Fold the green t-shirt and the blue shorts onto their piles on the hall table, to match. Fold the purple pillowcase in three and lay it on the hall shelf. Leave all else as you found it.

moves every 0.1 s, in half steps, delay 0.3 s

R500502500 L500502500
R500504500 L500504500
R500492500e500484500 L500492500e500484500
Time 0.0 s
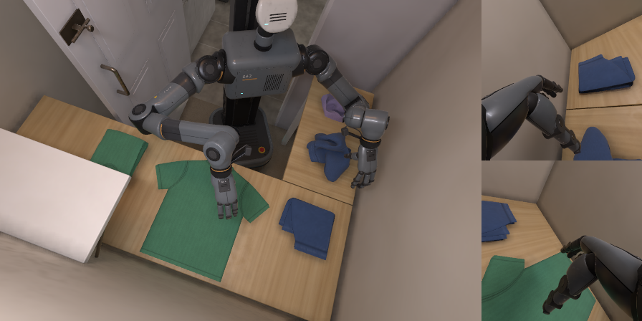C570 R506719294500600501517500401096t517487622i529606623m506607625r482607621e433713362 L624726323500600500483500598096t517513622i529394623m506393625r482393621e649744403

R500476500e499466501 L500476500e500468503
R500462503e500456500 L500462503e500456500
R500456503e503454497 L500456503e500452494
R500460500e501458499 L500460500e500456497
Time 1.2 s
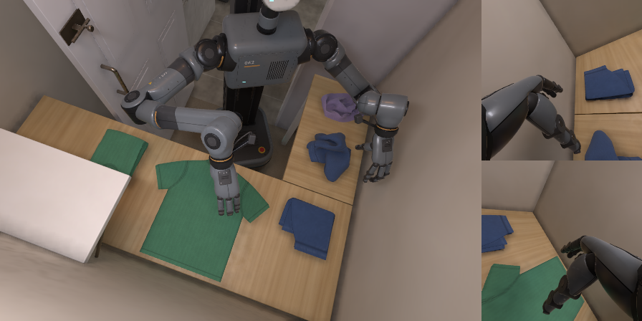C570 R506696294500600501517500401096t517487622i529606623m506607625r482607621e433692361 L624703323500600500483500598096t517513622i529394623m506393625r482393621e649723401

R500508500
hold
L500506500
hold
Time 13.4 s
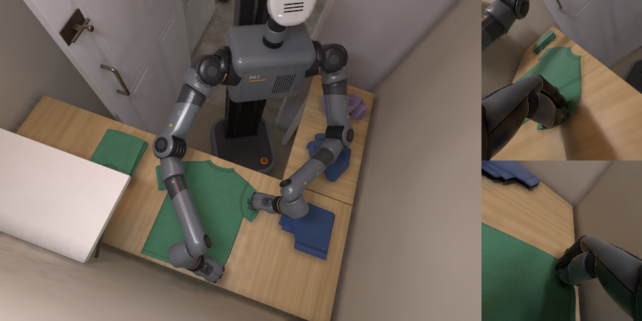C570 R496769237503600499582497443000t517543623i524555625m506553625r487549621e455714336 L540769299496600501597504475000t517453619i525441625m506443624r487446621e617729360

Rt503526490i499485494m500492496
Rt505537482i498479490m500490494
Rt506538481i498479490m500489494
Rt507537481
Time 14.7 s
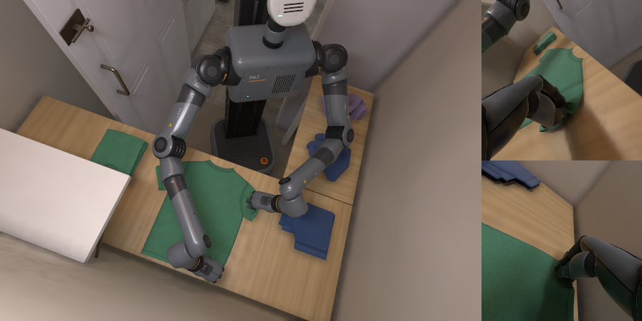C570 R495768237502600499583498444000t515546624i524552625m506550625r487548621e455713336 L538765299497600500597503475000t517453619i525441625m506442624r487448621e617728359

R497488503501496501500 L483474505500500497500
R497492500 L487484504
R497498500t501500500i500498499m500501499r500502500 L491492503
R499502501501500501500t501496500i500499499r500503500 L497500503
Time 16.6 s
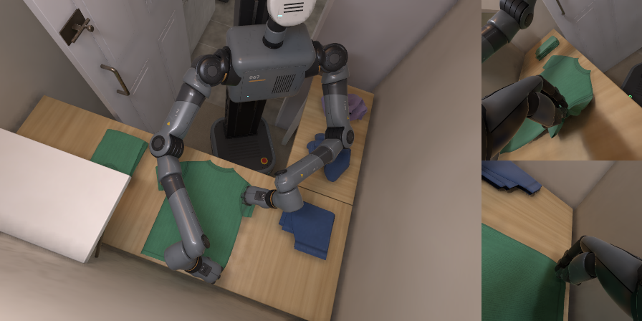C570 R494761238500600501584501446000t516544623i524552625m506551625r487551621e454710335 L532754301500600500596500474000t517453619i525441625m506442624r487448621e614724355

Rt502508497i499493498
Rt503515494i499490496m500496498
Rt504520491i499486494m500494497
Rt503516493i499489495m500495498
Rt503518493i499488495
Rt504519491i499487494m500494497
Rt504518493i499488495m500495497
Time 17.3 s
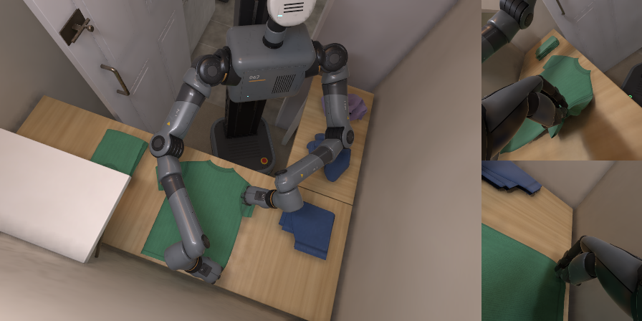C570 R494761238500600501584501446000t516544623i524552625m506551624r487551621e454710335 L532754301500600500596500474000t517453619i525441625m506442624r487448621e614724355

Rt503515494i499489496
Rt503517493i499488495
Rt503514494i499489495m500495498
Ri499490496m500496498
Rt503515494i499489496m500495498
Rt503517493i499488495
Rt503515494i499489495
Rt503512495i499491496m500496498
Rt503514495i499490496
Rt503516493i499489495m500495497
hold
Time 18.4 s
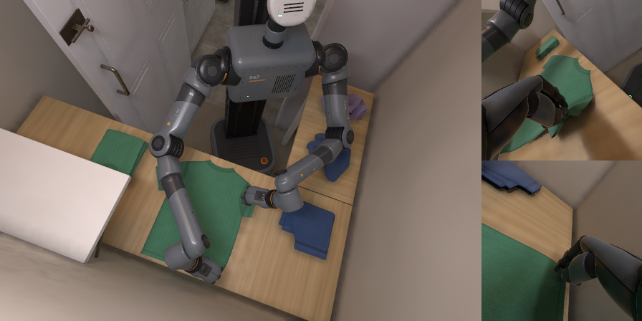C570 R494761238500600501584501446000t515545623i524552625m506551625r487551621e454710335 L532754301500600500596500474000t517453619i525441625m506442624r487448621e614724355

Rt503515494i499489496
Rt504520491i499486494m500493497
hold
Rt503516493i499488495m500494497
Rt503514494i499489495m500495497
Rt503515494
Rt504517493i499488495m500494497
Rt504520491i499486494
Rt504519491
Rt504517493i499487495
Rt504518492
Rt504516493i499488495m500494497
Rt503514494i499489495m500495497
Rt503515494
Rt504517493i499488495m500494497
Rt504520491i499486494m500493497
Rt504519491
Rt504517493i499487495m500494497
Rt503515493i499488495
Rt503514494m500495497
Ri499489495
Rt504518492i499487494m500494497
Rt504520491i499486494m500493497
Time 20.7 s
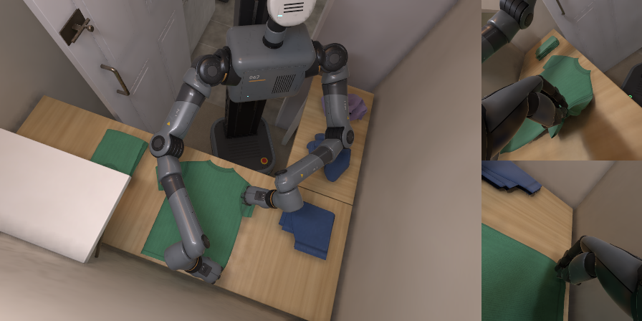C570 R494761238500600501584501446000t515545623i524552625m506551624r487551621e454710335 L532754301500600500596500474000t517453619i525441624m506442624r487448621e614724355

Rt504522490i499485494
Rt504520491i499486494
Rt504515494i499488495m500494497
Rt503512495i499490496m500495497
Rt503513495
Rt503514494i499489495
Rt503516493i499488495m500494497
Rt504516493
Rt504517492i499487494
Rt504517493i499487495
Rt504518492i499486494m500493497
Rt504519492
Rt503515493i499488495m500494497
Rt503514494i499489495m500495497
Rt503511496i499491497m500496498r500501500 L496504501499502499500
R503508500t502504499i500495498m500498499 L491498503
R504508499499502499500t501492501i501506501m500505500r499506500 L484490507
R506506500499504499500t501492501i500503499m500503500r500503500 L476484509500502500500
R506506500500504500500t501492500i500504499m500505500r500505500 L467482512
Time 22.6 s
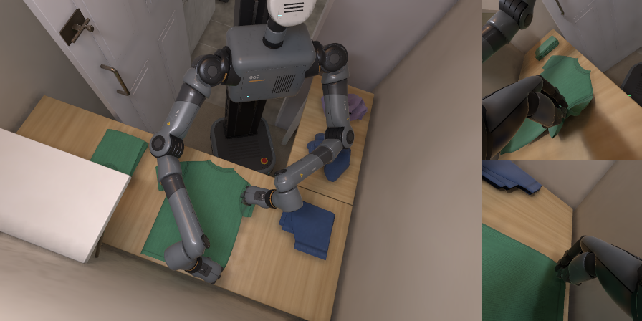C570 R494761238500600501584501446000t516545623i524553625m506551625r487552621e454710335 L532754301500600499596500473000t517453619i525442624m506442624r487448621e614724355

R506508500500504500500t500495500r500502500 L464480515500502500500
R507510499499506499500t500495500i500505500m500506500r500505500 L463484516500504500500
R507508499499506499500m500503500r500503500 L461488514
R510508499499506499500t500494500i501506500m500506500r499506500 L461496514501502501500
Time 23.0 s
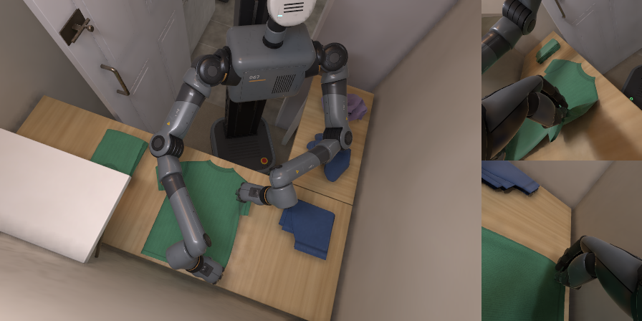C570 R495761237500600500583500444002t517537623i524556624m506556624r487557621e454711335 L526749304500600499596499472000t517453619i525442624m506442624r487448621e611722353

R510510499499506499500t500496500m500504500r500504500 L463502513500504503500e485486490
R510510499499506499500t500494500i501505500m500506500r499506500 L463504513499504501500e491476484
R510508499499504499500t500498500m500503500r500503500 L460504513e489470483
R507508499499504499500t500494500i501505500m500506500r499506500 L460504513500502500500e485478487
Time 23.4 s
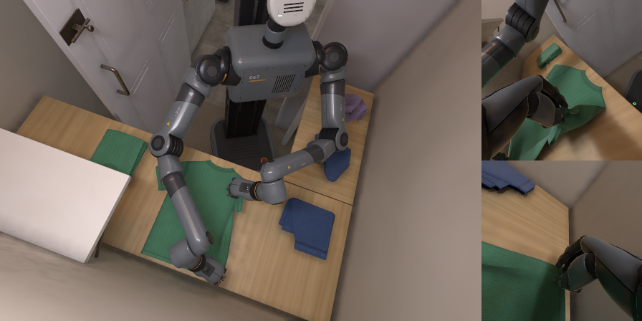C570 R497761237501600499580498440014t517531623i525562624m506562624r486562621e453712336 L517745307500600500595500470000t517453619i525442624m506442624r487448621e606721351

R507506499499504499500t500498500i500503500m500503500r500503500 L464504512
Rt500494500i501506500m500506500r499506500 L473506509500502500500
R503506500500502500500t500490500i501510500m500509500r499509500 L481506507
R503508500t500485500i501514500m500514500r499512500 L490508504
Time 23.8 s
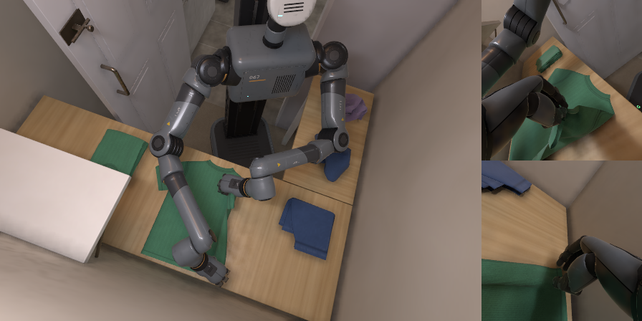C570 R499761237502600498578497437025t516526623i525567624m506568624r486568621e453712336 L509744309500600499595500467000t517453619i525442624m506442624r487448621e603715348

Rt500483500i502516500m500516500r499514500
Rt500487500i501512500m500513500r499513500
Rm500507500
hold
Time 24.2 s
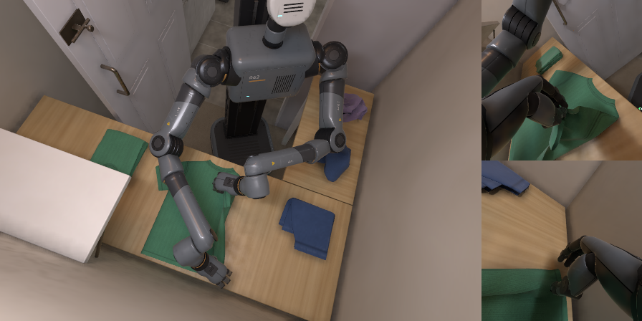C570 R499761236503600498577497436050t516514624i527580624m506580625r485579621e453713336 L505744311500600499594500467000t517453619i525442624m506442624r487448621e600714347

hold
hold
R497512503500502500500t501502500i500499500m500498500r500498500
R494516505500504500500t501504500i500496500m500497500
R491522508500506500500t500504500i500497500m500499500r500495500
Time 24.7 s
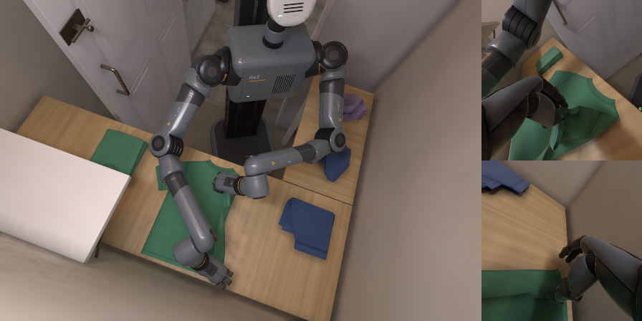C570 R500761236503600498577497436069t516504623i527589624m506590625r484590621e453713336 L505744311500600499594500467000t517453619i525442624m506442624r487448621e600715347

R493524510501508501500t500513500i499492500m500496500r501494500e487502510
R494526508501508501500t500504500i500496500m500495500r500496500e488500508
R491526505t500507500i500495500m500497500r500498500
R494526503500502500500t500497500i500500501m500498500r500499500
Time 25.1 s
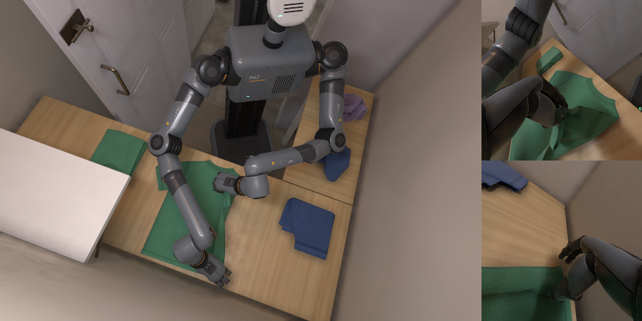C570 R498764238502600498574497433063t517508623i527586624m506588625r484586621e452714338 L505744311500600499594500467000t517453619i525442624m506442624r487448621e600715347

R499522501i500501500
R501520501t500497500i500501500
R503520500
R503518500
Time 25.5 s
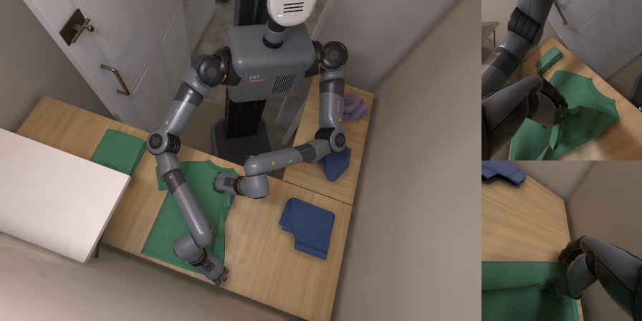C570 R497767239502600499572498431053t517513624i527582625m506583625r484583621e450714339 L505744311500600499594500467000t517453619i525442624m506442624r487448621e600714347

R500514500
hold
Rt500503500i500498500m500497500r500497500
R499514501t501508500i500496500m500498500r501494500
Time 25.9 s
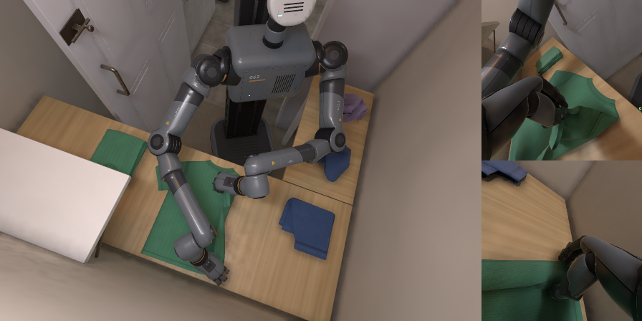C570 R497769239502600498572498431055t517511623i527582625m506583625r484583621e451715339 L505744311500600499594500467000t517453619i525442624m506442624r487448621e600714347

R497514503t501517498i499491499m500495499
R498512504t502529495i499485498m500492499r500496500
R498512504t503533491i499482497m500489498r500495500
R497510503t502522493i499486497m500490498r501493500
R497508503t500506499i499493499m500492499r501491500
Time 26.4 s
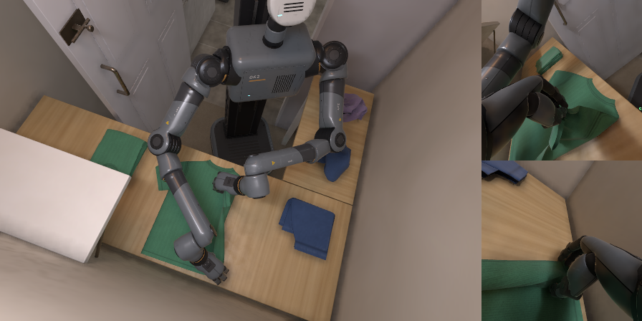C570 R497769239501600499572498431040t517521623i526575624m506579624r485577621e450715340 L505744311500600499594500467000t517453619i525442624m506442624r487448621e600714347

R497508503t499494504i500500501m500496501r501492500
R497508503t499492504r501494500
Rt499491503i500503501m500500501r500498500
R497508503t499490503i500504501r500501500
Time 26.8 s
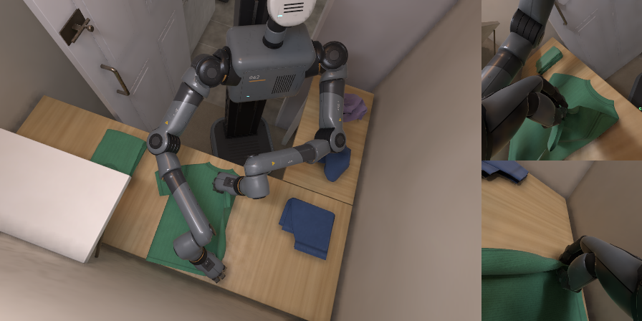C570 R496770240502600499572498431004t519544617i525562622m506568622r485570621e450716340 L505744311500600499594500467000t517453619i525442624m506442624r487448621e600714347

Rt499489503i500505502m500501501r500503500
R497510503t499494502i500501501m500499501r500500499
R496510504t500500501i500501500m500501500r500496500
Rt501509498i500495498m500498499
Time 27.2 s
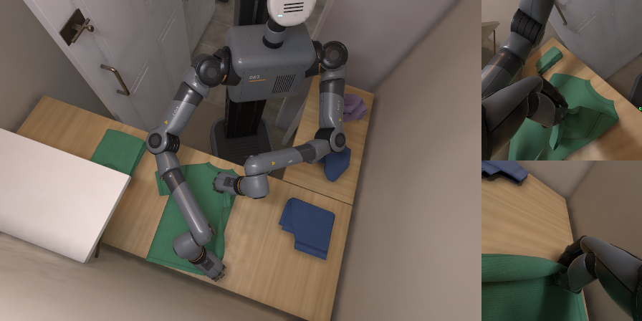C570 R496770240502600498572498431014t517535621i525564623m506567624r486565621e449716341 L505744311500600499594500467000t517453619i525441624m506442624r487448621e600714347

R497512503t502518494i499491497m500495498r500497500 L500508500
R497510503t503525490i499486496m500492498
R497508503t503523489i499487496m500493498r500499500
R497508503i499487496m500494499r500498500
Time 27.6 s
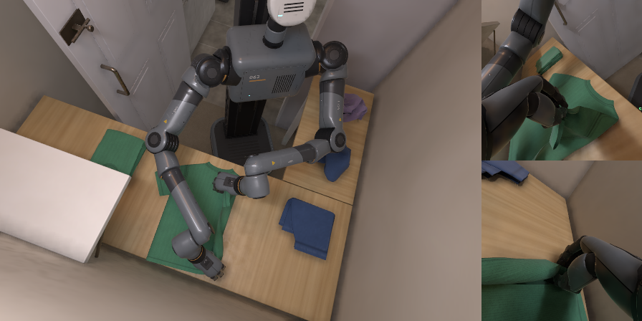C570 R495769241502600498572498431016t517533623i525565624m506567624r486564621e448715341 L505744311500600499594500467000t517453619i525441624m506442624r487448621e600714347

R496508501t503519490i499486495m500494498r500497500
R497508503t503520490i499485494m500494498
R496508504i499484494m500493498r500498500
Rr500498500
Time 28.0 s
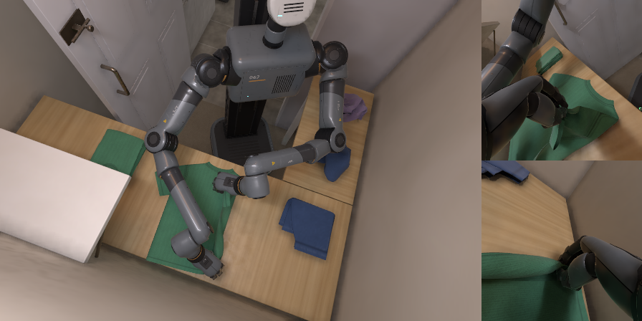C570 R494770241502600499572498431000t518545619i525561623m506561623r486561621e447716342 L505744311500600499594500467000t517453619i525441624m506442624r487448621e600714347

R499510501t503521490i499483494
Rm500493497
Rt503521489r500499500
Rt503522488i498481493m500492497r500498500
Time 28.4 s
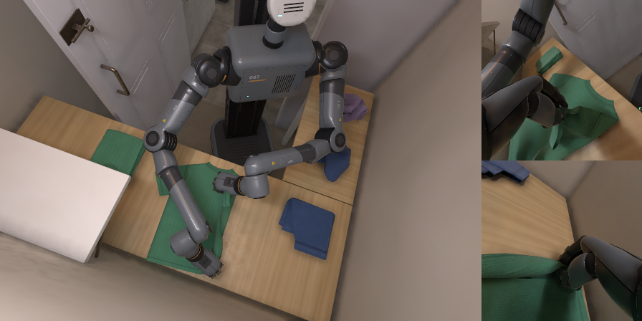C570 R494770242502600498572498431000t518545620i525561624m506560623r486558621e447716342 L505744311500600499594500467000t517453619i525441624m506442624r487448621e600714347

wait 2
Rm500491497
R500510500t503523488
R500508500 L497508500
R497502500499498499500i498481492r500499500 L494510503499500499500
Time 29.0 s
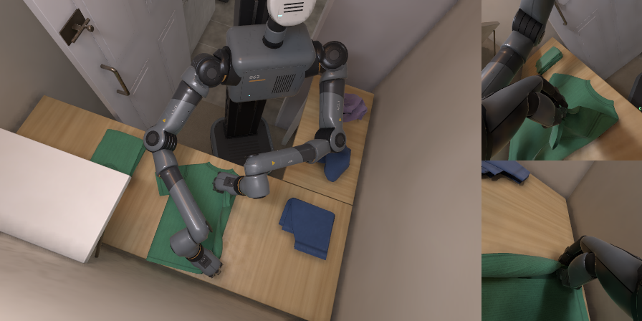C570 R494770242502600498572497431000t518545620i525561624m506560624r487556621e447716342 L505744311500600499594500467000t517453619i525441624m506442624r487448621e600714347

R493496498496494496500 L490514504499500496500
R490488498493492493500m500491496 L481516507499500493500
R490484498492490488500 L477516508496500490500
R487482498490488487500 L476518509496500490500
R486486500492488488500 L479520509496500490500
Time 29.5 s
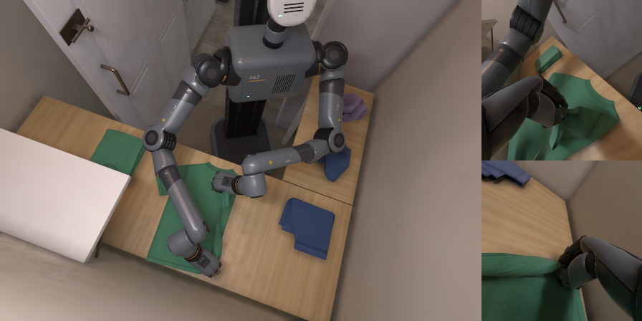C570 R493768241504600496574494433000t518545620i525561624m506560624r487555621e446715343 L503745311502600499594497467000t517453619i525441624m506442624r487448621e598714347

R487492501492490488500 L479520509496500490500
R487500501492490488500 L480522508495500489500
R486506500492490488500 L480522508495500489500
R486510500492490488500 L480528508496500490500
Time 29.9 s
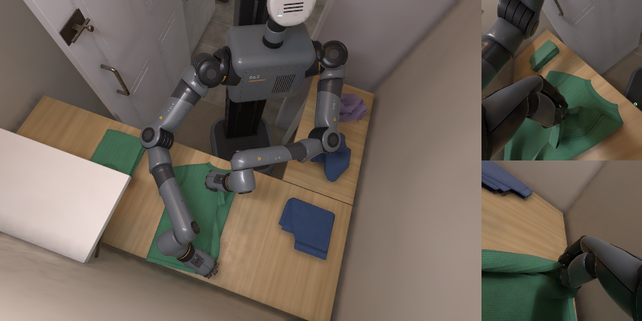C570 R490762241515598489579482441000t518545620i525561624m506560624r487555621e443715345 L498748313511599496594488467000t517453619i525441624m506442624r487448621e591712346

R486514500493490487500 L479532509496500490500e473488498
R487514501493490487500 L479536509496498487500e473476495
R486514502492490486500 L479536506496498487500e470468495
R483514502493492487500 L479536506495498489500e469468496
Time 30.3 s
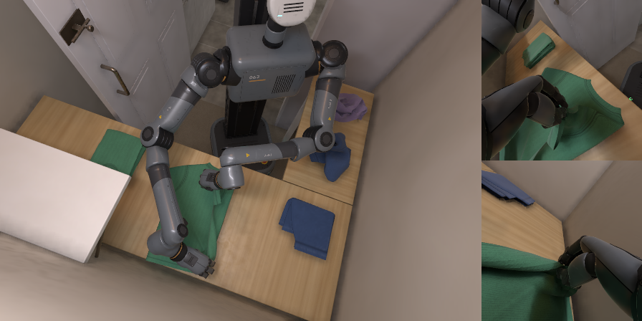C570 R488762241523596485581472448000t518546620i525561624m506560624r487555621e443717346 L494752315519598493592480468000t517453619i525441624m506442624r487448621e587710346

R483516502495492489500 L480536508495498489500e468470498
R487516501495492489500 L483534505496498490500e467476500
R489514500495494489500 L486530502497498491500e470482503
R492512500496494493500t503523488 L487526504496498493500e477486505
